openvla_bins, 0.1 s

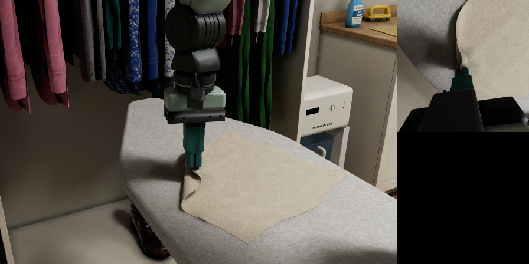R -9 46 769, -2 94 34, 98 -6 21, 2. Camera 1272, 0 -92 -40

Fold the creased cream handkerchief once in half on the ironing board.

136 129 129 125 104 122 1
